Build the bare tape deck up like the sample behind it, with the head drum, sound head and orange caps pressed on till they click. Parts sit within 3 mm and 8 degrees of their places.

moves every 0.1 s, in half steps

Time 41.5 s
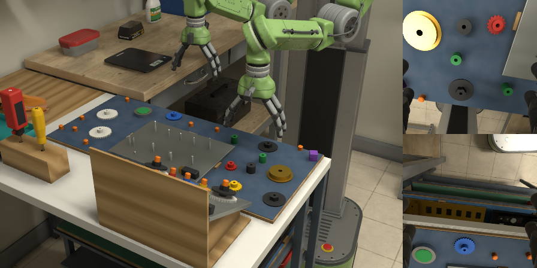C530 R496667643500600500592500461126t518426647i518574647m482574647r482426647e562629676 L535668547499600500408499538126t518574647i518426647m482426647r482574647e596614594

R502498500 L504498501
R502498500
Re496510499
L502498502
hold
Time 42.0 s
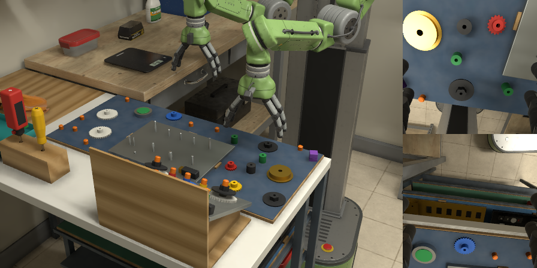C530 R496667643500600500592500461126t518426647i518574647m482574647r482426647e562630676 L535668547499600500408499538126t518574647i518426647m482426647r482574647e596615594

hold
hold
L506498501
L510498500 B501499499
L516498499500498500500 B502497497
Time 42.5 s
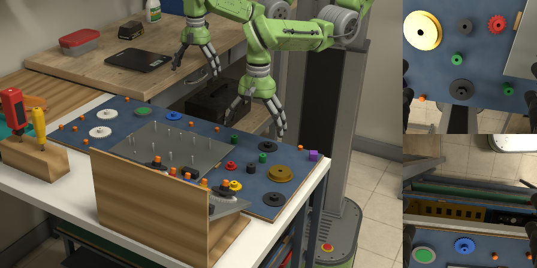C530 R496667643500600500592500461126t518426647i518574647m482574647r482426647e562630676 L535668547499600500408499538126t518574647i518426647m482426647r482574647e596615594

L523500498 B503495495
L529500497500498500500 B504493493
L535500496500496500500 B504491491
L539500494500496500500 B505490490
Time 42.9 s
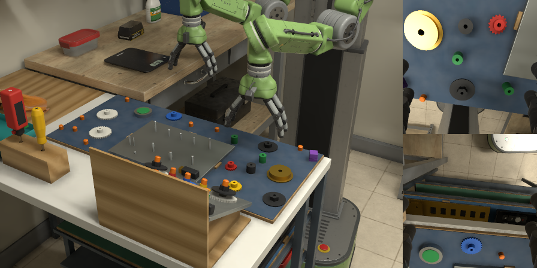C530 R492667645500600500591500459126t518426647i518574647m482574647r482426647e558630677 L536668547499600501408499538126t518574647i518426647m482426647r482574647e595619595

L546498493500496500500 B506489489
L552498492500494500500 B507488488
L554500491500494498500 B507487487
L556500491500496498500 B507486487
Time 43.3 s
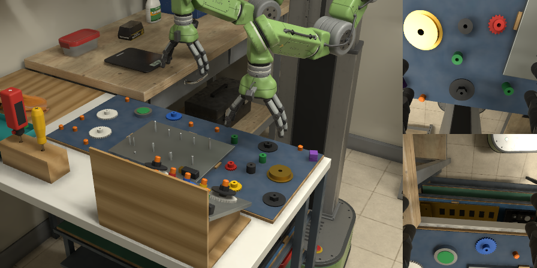C530 R485667649500600500590500455126t518426647i518574647m482574647r482426647e553630678 L536668546499600500407499538126t518574647i518426647m482426647r482574647e593624596

L556500493500496498500 B507486487
L556498493500494500500 B508487487
L554498493500494500500 B508487487
L552500490500496498500 B507487487
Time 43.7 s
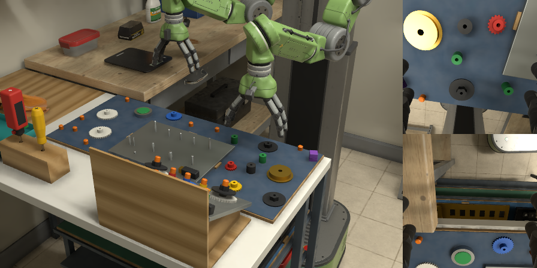C530 R478667653500600500588500452126t518426647i518574647m482574647r482426647e546630679 L536668547498600500408498538126t518574647i518426647m482426647r482574647e591629597

L548500492500496498500 B506488488
L541500495500496500500 B505490490
L537498496500496500500 B505492492
L531498495 B504493493
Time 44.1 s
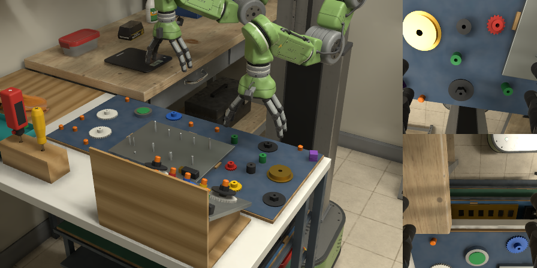C530 R472667657500600500586500449126t518426647i518574647m482574647r482426647e541630681 L535668547499600500408499538126t518574647i518426647m482426647r482574647e588631598

L525500496500498498500 B503494494
L517498497 B502496496
L510498500
hold
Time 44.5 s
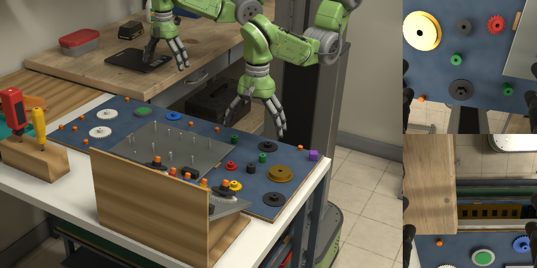C530 R469667659500600500585500448126t518426647i518574647m482574647r482426647e539630682 L535668547499600500408499539126t518574647i518426647m482426647r482574647e587632598

hold
hold
hold
hold
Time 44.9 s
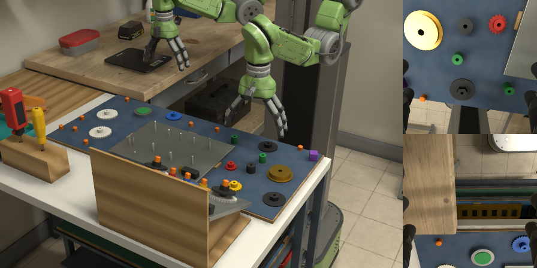C530 R470667659500600500585500448126t518426647i518574647m482574647r482426647e539630682 L536668547499600500408499539126t518574647i518426647m482426647r482574647e587632598

L502500500500496500500t500499500i500501500m500501500r500499500
L504500499500492500500t500493500i500507500m500507500r500493500
L509502495500488500500t500488500i500512500m500512500r500488500
L511506492500482500500t500489500i500511500m500511500r500489500
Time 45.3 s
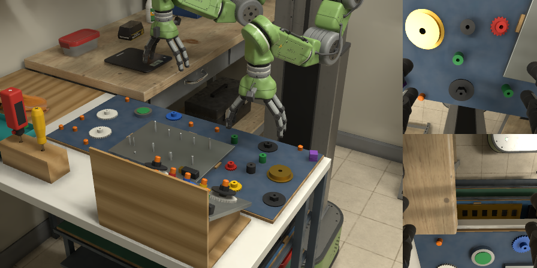C530 R470667659500600500585500448126t518426647i518574647m482574647r482426647e539630682 L536668546500600500406500533118t518567647i518433647m482433647r482567647e587632598

L512508490500476500500t500491500i500511500m500511500r500489500
L514508490500472500500t500494500i500511500m500511500r500489500
L514510488500468502500t500495500i500511500m500511500r500489500
L516510486500466502500t500495500i500511500m500511500r500489500
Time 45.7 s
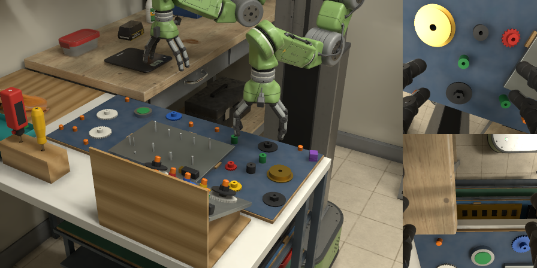C530 R470667659500600500585500448126t518426647i518574647m482574647r482426647e539630682 L539670543499600500401499513094t518557647i518447647m482447647r482553647e588632597

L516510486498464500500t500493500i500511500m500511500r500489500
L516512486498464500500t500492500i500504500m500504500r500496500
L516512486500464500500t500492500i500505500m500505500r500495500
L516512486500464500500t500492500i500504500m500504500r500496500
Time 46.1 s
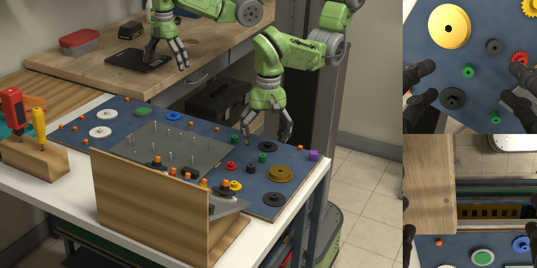C530 R470667659500600500585500448126t518426647i518574647m482574647r482426647e539630682 L542673540499600500401499485077t518548647i518455647m482455647r482545647e590633597

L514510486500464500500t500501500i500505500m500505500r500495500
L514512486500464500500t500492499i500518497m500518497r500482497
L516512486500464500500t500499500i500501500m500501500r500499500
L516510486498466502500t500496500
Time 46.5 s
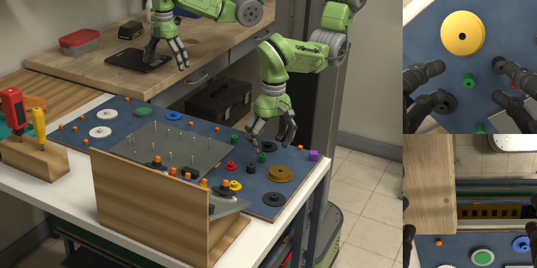C530 R470667659500600500585500448126t518426647i518574647m482574647r482426647e539630682 L545676536500600500409500458058t518542647i518467646m482467646r482533646e591632596

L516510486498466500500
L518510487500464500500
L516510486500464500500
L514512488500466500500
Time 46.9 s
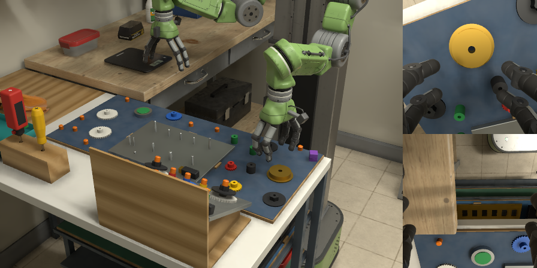C530 R470667659500600500585500448126t518426647i518574647m482574647r482426647e539630682 L549679533500600500424500435066t518541647i518460647m482460647r482540647e592633595

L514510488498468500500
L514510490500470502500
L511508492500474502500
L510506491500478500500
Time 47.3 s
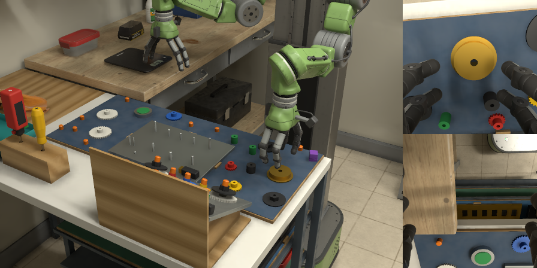C530 R470667659500600500585500448126t518426647i518574647m482574647r482426647e539630682 L551681530499600499441499420066t518541647i518460647m482460647r482540647e594633594

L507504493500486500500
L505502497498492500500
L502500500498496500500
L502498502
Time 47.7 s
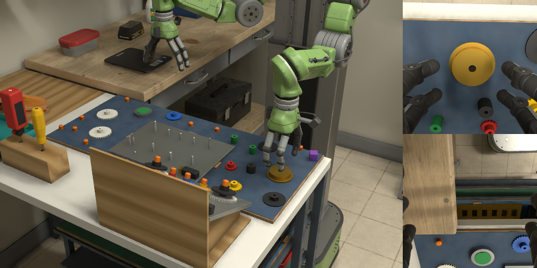C530 R470667659500600500585500448126t518426647i518574647m482574647r482426647e539630682 L552682529499600499447499415066t518541647i518460647m482460647r482540647e594632594

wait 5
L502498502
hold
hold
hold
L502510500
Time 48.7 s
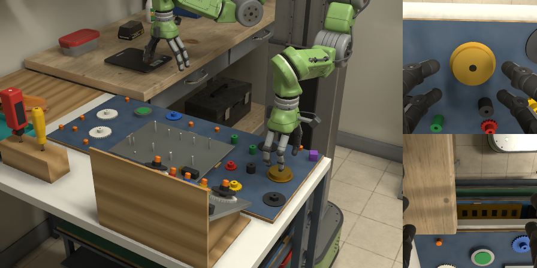C530 R470667659500600500585500448126t518426647i518574647m482574647r482426647e539630682 L552682529499600499447499415066t518541647i518460647m482460647r482540647e594633594

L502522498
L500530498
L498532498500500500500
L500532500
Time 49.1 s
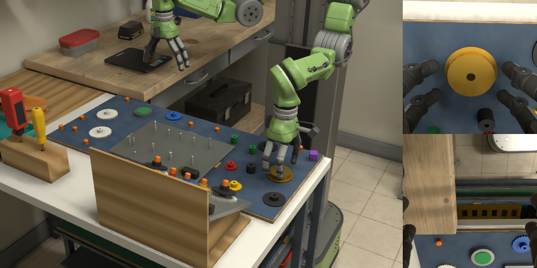C530 R470667659500600500585500448126t518426647i518574647m482574647r482426647e539630682 L552689528500600499447500415066t518541647i518460647m482460647r482540647e594632593

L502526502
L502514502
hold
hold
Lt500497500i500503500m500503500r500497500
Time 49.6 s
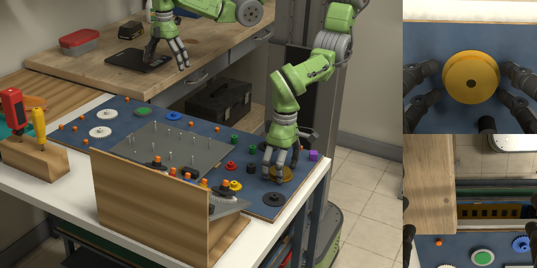C530 R470667659500600500585500448126t518426647i518574647m482574647r482426647e539630682 L552692529500600499447499415066t518541647i518460647m482460647r482540647e594633594

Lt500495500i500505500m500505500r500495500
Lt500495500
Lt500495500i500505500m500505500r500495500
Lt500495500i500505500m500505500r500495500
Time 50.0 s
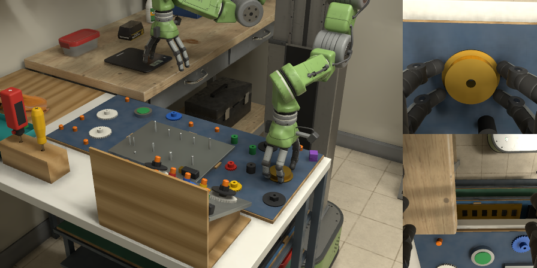C530 R470667659500600500585500448126t518426647i518574647m482574647r482426647e539630682 L552692528500600499447499415056t518536647i518464647m482464647r482536647e594633594

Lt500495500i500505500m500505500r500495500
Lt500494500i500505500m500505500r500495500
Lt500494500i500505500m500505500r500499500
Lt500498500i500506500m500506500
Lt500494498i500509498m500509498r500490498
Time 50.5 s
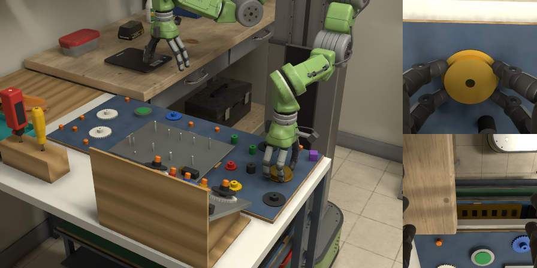C530 R470667659500600500585500448126t518426647i518574647m482574647r482426647e539630682 L552692529500600499447499415046t518530647i518469647m482469647r482532647e594633594

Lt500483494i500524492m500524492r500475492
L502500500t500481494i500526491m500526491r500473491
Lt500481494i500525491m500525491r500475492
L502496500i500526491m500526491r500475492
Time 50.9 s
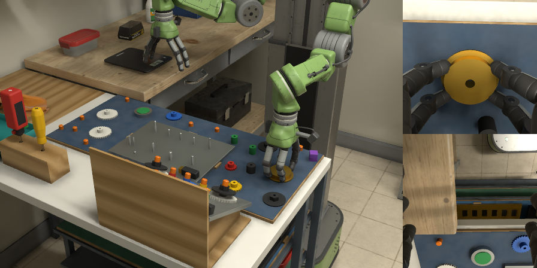C530 R470667658500600500585500448126t518426647i518574647m482574647r482426647e539630682 L552692529500600499447499415040t519528646i518472646m482472646r482529646e594633594

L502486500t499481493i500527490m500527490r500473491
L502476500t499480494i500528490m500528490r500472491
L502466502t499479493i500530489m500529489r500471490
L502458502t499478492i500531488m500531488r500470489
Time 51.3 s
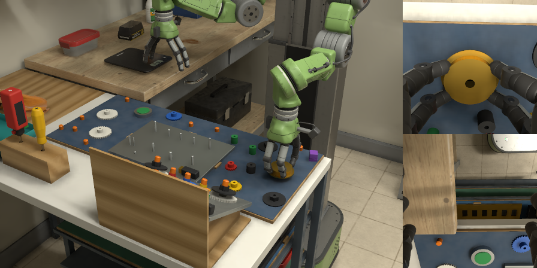C530 R470667659500600500585500448126t518426647i518574647m482574647r482426647e539630682 L552689528500600499447499415040t519528646i518472646m482472646r482528646e594633594

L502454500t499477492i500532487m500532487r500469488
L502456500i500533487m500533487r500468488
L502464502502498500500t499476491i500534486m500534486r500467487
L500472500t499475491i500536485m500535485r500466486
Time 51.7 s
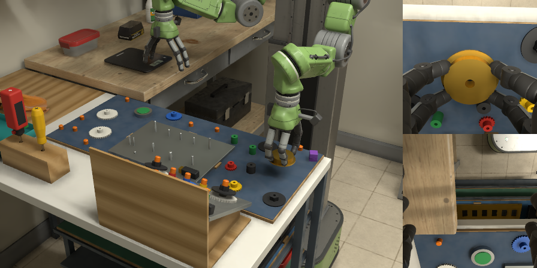C530 R470667659500600500585500448126t518426647i518574647m482574647r482426647e539630682 L552679528499600499448499415040t519528646i518472646m482472646r482528646e593632593

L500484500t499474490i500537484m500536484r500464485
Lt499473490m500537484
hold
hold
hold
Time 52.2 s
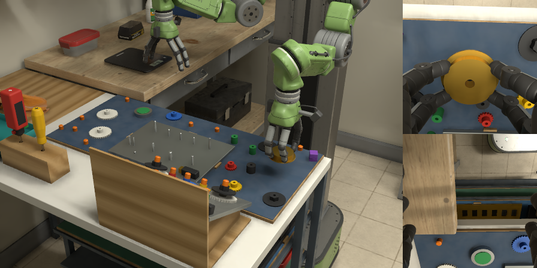C530 R470667659500600500585500448126t518426647i518574647m482574647r482426647e539630682 L552677528499600500448499415039t519527646i518472646m482472646r482528646e593631592

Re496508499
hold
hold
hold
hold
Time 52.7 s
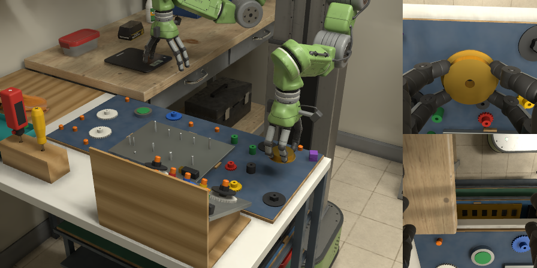C530 R470667658500600500585500448126t518426647i518574647m482574647r482426647e539631681 L552677528499600500448499415039t519527646i518472646m482472646r482528646e593632592

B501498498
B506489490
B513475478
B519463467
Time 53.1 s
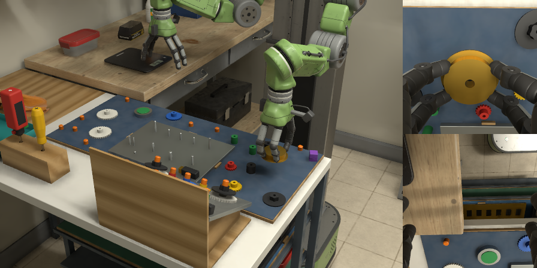C530 R466666662499600500584501445126t518426647i518574647m482574647r482426647e533631683 L544677529498600500445499416039t519527646i518472646m482472646r482528646e584632592

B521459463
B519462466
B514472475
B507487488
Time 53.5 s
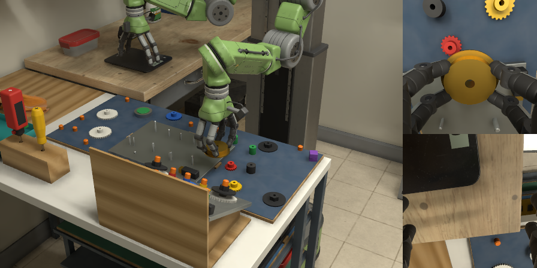C530 R443669677501600500578499437126t518426647i518574647m482574647r482426647e517631690 L507677537501600500437500422039t519527646i518472646m482472646r482528646e559632594

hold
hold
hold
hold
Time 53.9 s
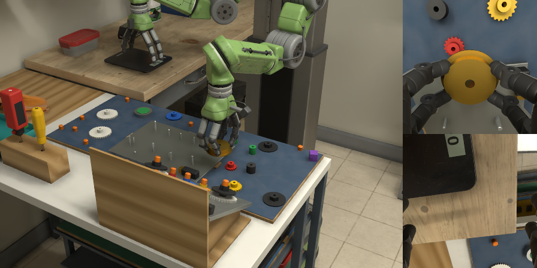C530 R447666677499600500578500437126t518426647i518574647m482574647r482426647e518631690 L511677536499600500437499422039t519527646i518472646m482472646r482528646e559632594

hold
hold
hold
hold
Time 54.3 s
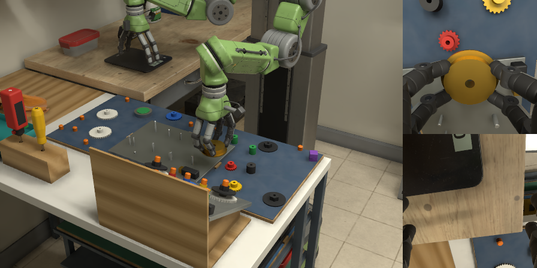C530 R444668677500600500578500437126t518426647i518574647m482574647r482426647e517631690 L508677537500600500437500423039t519527646i518472646m482472646r482528646e558632594

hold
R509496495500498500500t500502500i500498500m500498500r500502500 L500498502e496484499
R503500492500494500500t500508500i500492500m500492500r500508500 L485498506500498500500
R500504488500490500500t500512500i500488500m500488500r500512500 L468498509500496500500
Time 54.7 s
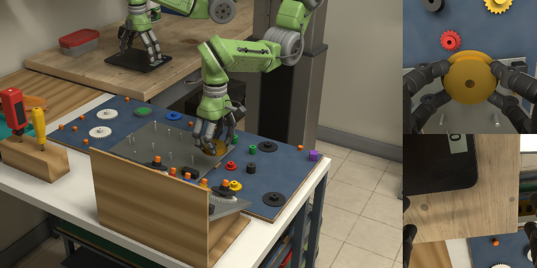C530 R446667676500600500578500438126t518427647i518572647m482572647r482428647e517630690 L508677537499600500437499422039t519527646i518472646m482472646r482528646e557630594

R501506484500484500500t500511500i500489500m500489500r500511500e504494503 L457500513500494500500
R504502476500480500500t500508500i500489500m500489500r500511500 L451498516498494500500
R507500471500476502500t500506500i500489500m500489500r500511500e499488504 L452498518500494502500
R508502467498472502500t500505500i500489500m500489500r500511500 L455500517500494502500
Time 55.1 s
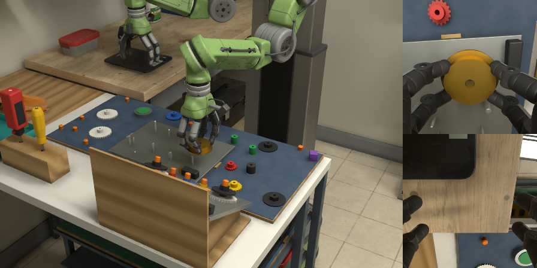C530 R446668671500600500587500451098t518442647i518556647m482556647r482444647e517628691 L497677540500600500441500419039t519527646i518472646m482472646r482528646e552627593

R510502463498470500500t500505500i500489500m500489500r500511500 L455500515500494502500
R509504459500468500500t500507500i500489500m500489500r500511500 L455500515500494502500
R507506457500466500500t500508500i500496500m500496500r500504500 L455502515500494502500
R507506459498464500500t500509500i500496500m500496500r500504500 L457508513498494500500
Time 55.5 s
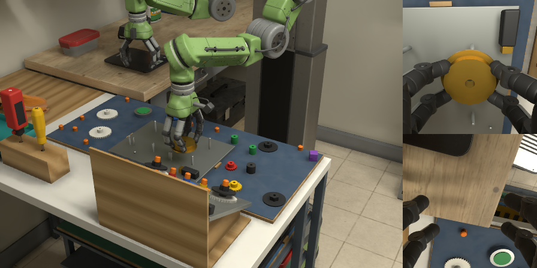C530 R448669661500600501597500474078t518450647i518544647m482544647r482456647e516628692 L487678543499600500445499417039t519527646i518472646m482472646r482528646e546623593

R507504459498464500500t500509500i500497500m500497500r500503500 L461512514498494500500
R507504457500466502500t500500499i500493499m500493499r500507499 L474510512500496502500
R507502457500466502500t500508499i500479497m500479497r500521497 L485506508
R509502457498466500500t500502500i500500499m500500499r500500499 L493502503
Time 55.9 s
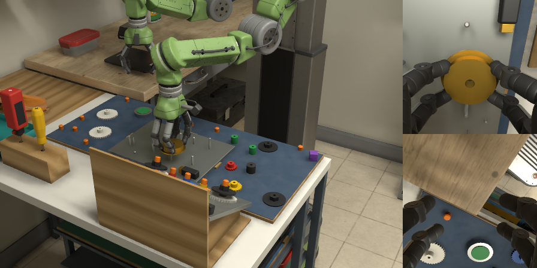C530 R449671653500600501600500497068t518456647i518539647m482539647r482461647e513629691 L480681545500600499447499415039t519527646i518472646m482472646r482528646e542620593

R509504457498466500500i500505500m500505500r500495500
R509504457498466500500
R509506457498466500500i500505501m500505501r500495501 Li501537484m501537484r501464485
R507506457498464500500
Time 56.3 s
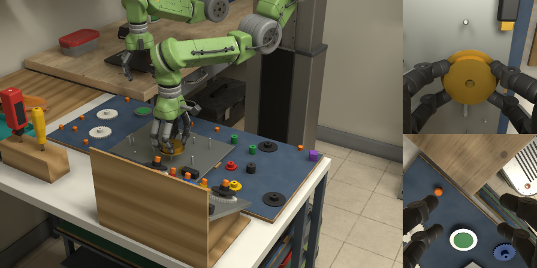C530 R451672642500600500596500527066t518459647i518540646m482540646r482460646e509629689 L480681545499600499447499415039t519527646i518472646m482472646r482528646e541620593

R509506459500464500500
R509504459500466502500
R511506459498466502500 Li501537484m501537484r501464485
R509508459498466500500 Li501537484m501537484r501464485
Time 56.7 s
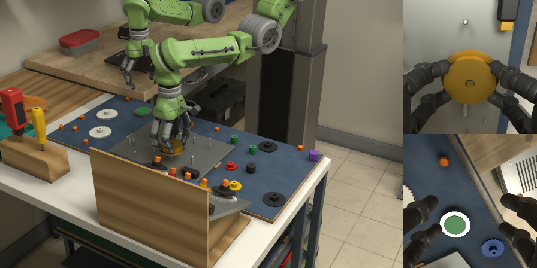C530 R453674633499600500585500552067t518459647i518541647m482541647r482459647e506629686 L480681545499600499447499415039t519527646i518472646m482472646r482528646e541620593

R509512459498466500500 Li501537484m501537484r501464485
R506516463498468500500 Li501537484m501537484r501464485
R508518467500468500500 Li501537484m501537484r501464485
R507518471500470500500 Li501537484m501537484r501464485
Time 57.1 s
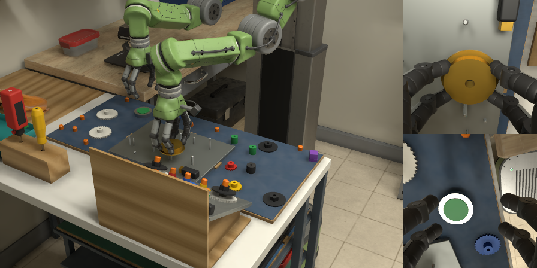C530 R454677624500600501570499572067t518459647i518541647m482541647r482459647e503629682 L480681545499600499447499415039t519527646i518472646m482472646r482528646e541620593

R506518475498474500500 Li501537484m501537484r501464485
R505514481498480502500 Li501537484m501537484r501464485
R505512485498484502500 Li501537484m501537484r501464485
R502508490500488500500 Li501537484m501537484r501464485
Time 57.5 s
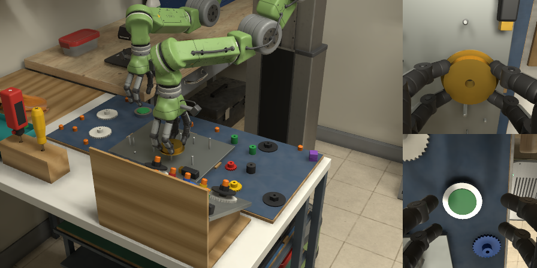C530 R455681620500600500556500583067t518459647i518541647m482541647r482459647e502630680 L480681545499600499447499415039t519527646i518472646m482472646r482528646e542620593

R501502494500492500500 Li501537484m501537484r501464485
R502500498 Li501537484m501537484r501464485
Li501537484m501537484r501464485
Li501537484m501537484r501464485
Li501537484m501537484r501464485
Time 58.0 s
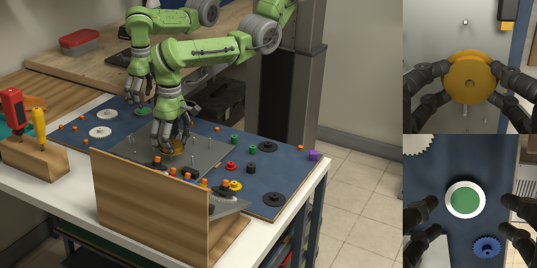C530 R455682619500600500553500585067t518459647i518541647m482541647r482459647e502630679 L480681545499600499447499415039t519527646i518472646m482472646r482528646e542620593

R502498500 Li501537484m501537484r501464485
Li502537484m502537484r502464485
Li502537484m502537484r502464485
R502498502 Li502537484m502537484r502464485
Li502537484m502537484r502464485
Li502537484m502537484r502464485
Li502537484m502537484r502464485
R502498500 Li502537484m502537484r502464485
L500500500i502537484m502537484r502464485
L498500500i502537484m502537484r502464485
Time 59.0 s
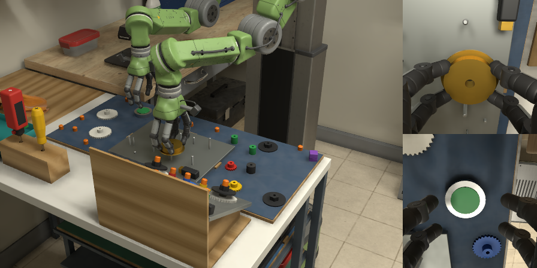C530 R455682619500600500554500584067t518459647i518541647m482541647r482459647e501630679 L479681545499600499447499415039t519527646i518472646m482472646r482528646e541620593

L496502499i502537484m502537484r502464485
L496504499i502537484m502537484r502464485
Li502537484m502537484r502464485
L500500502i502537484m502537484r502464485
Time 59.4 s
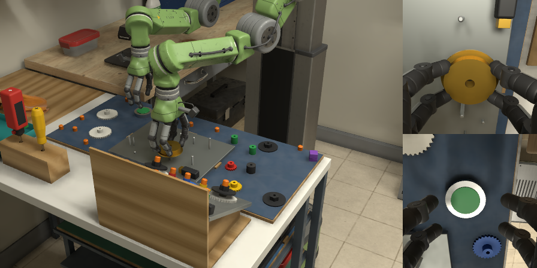C530 R455682619500600500553500584067t518459647i518541647m482541647r482459647e501630679 L478682545499600499447499415039t519527646i518472646m482472646r482528646e540619592

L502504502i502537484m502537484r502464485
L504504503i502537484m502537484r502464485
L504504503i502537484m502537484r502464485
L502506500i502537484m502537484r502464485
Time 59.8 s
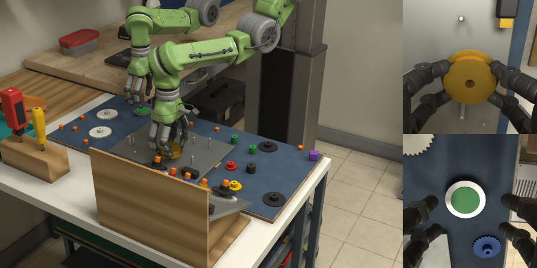C530 R455682619500600500553500584067t518459647i518541647m482541647r482459647e501630679 L478683545499600499447499415039t519527646i518472646m482472646r482528646e540619592

L502508500i502537484m502537484r502464485
L502508500i502537484m502537484r502464485
L502506500i502537484m502537484r502464485
L502506500i502537484m502537484r502464485
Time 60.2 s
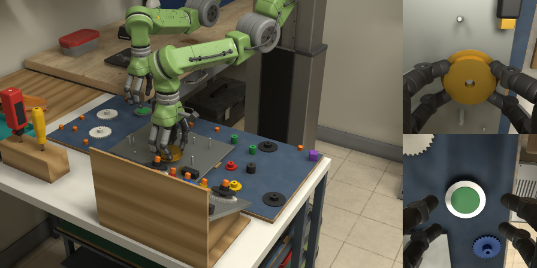C530 R455682619500600500553500584067t518459647i518541647m482541647r482459647e501630679 L478686545499600499447499415039t519527646i518472646m482472646r482527646e540619592

L502506500i502537484m502537484r502464485
L502508502i502537484m502537484r502464485
L502506502i502537484m502537484r502464485
L502506500i502537484m502537484r502464485
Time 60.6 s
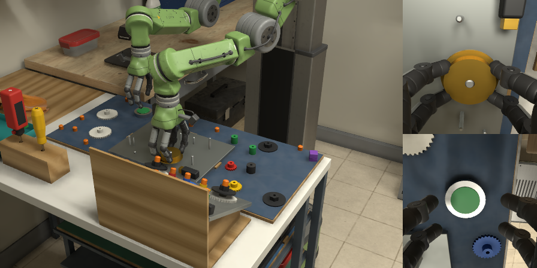C530 R455682619500600500553500584067t518459647i518541647m482541647r482459647e501630679 L478688545499600499447499415039t519527646i518472646m482472646r482527646e540619592

L502506500i502537484m502537483r502464484
L502506502i502537484m502537484r502464485
L502504502i502537484m502537484r502464484
L502502502i502537484m502537484r502464485
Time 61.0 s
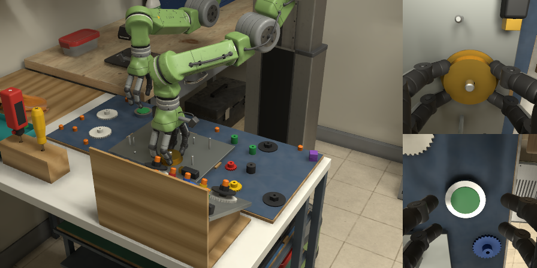C530 R455682619500600500553500584067t518459647i518541647m482541647r482459647e501630679 L478689545499600499447499415039t519527646i518472646m482472646r482527646e540619592

L502502500i502537484m502537484r502464485
L502502500i502537484m502537483r502464484
Li502537484m502537484r502464484
Li502537484m502537484r502464484
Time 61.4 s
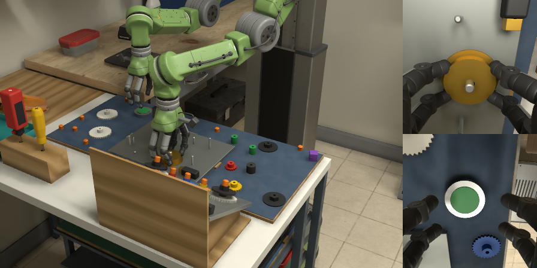C530 R455682619500600500553500584067t518459647i518541647m482541647r482459647e501630679 L478690545499600499447499415039t519527646i518472646m482472646r482527646e540618591

Li502537484m502537484r502464484
Li502537484m502537484r502464484
L502496500i502537484m502537484r502464484
Li502537484m502537484r502464484
Lt499474489i502537484m502537484r502464484
